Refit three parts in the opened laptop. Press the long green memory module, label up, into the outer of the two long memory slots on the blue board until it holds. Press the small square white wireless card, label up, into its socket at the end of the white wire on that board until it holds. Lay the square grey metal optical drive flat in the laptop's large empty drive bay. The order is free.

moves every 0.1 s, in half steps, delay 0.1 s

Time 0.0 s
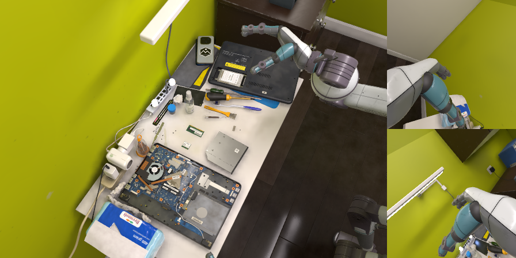C561 R540693428402519491489487599119t521487652i530630654m506630655e639783451 L495735272428522565564487575119t521513652i530370654m506370654e608820242

hold
R498500498
R491502488505496497500
R477506470513492493500e494484510
R463512453522486487500e492472518
R450522435529480481500e489462523
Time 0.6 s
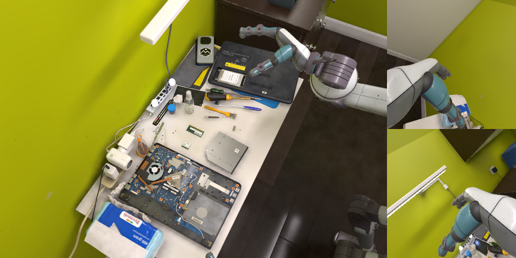C561 R538694425403522490486484598119t521487652i530630654m506630655e638782451 L495735272428522565564487575119t521513652i530370654m506370654e608820242

R442532423538474477500e487454525
R435546414543470474500e488446529
R435560412549470470500e489438533
R438576416552468468500e490432535
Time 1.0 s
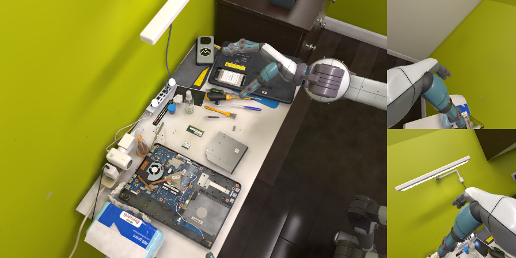C561 R526701410410540483467464587119t521487652i530630654m506630654e636773456 L495735272428522565564487576119t521513652i530370654m506370654e607820242

R444590427554468465500e492430537
R450600444553468463500e496428538
R458606460551470464500e500426537
R466608479548472467500e504430534
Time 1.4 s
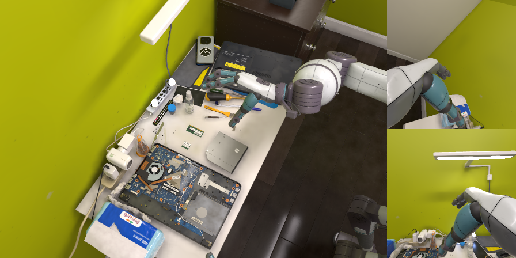C561 R514722394429570487437446556119t521486652i530630654m506630654e633754465 L495735272428522565564487576119t521513652i530370654m506370654e608819242

R474604496542474468500e507436531
R482596510537478471500e508440527
R487582517531482474500e510446524
R493568522526486480500e508456519
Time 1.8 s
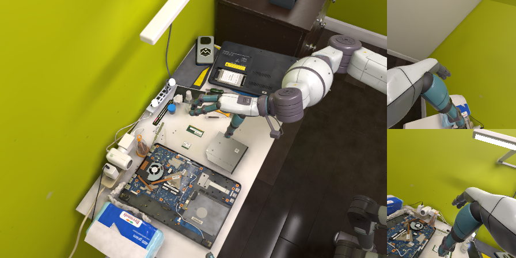C561 R510741393445583499420448531119t521486652i530630654m506630654e634745469 L495735272428522565564487576119t521513652i530370654m506370654e608820242

R496550519519490483500e505464513
R499534515512494489500e507478511
R500516508
hold
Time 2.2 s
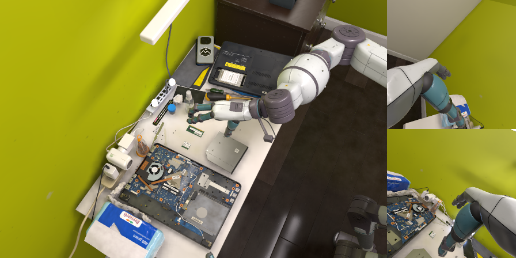C561 R509754397455589509413454517119t521486652i530630654m506630655e635738472 L495735272428522565564487575119t521513652i530370654m506370654e608820242

hold
hold
Rm500499500
R500500500i497500500m500482500
Ri494500500m501443481
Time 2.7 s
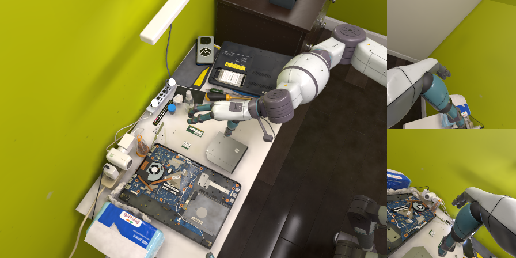C561 R509754397455589508413454517119t521486652i530630654m506629655e635738472 L495735272428522565564487575119t521513652i530370654m506370654e608820242

Ri493500499m502435457
Ri495500499m502452444
Rm502481461
hold
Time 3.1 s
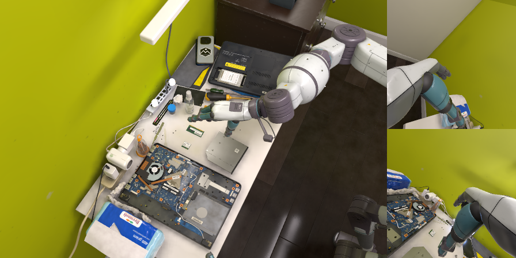C561 R509754397455589508413454517086t521486652i522629653m508556603e635738472 L495735272428522565564487575119t521513652i530370654m506370654e608820242

Rm500499494
Rm500500498
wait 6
R495518503t500502501i500490502 L497498497
R485538505t500506501i500487502 L494496493
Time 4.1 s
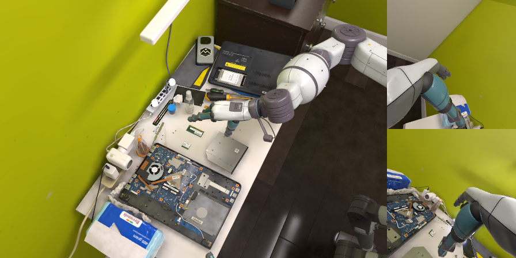C561 R509754397455589508413454517085t521486652i522629653m508554593e635738472 L495735272428522565564487575119t521513652i530370654m506370654e608820242

R476560510500500498500t500509501i500486501e498526492 L489494488
R470566511499502496500t500511501i500489500e493524489 L484492485
R463560510495508489500t500511501i500490500e474516477 L481488478
R459546507493514479500t500506499i500490497e456502469 L480484474
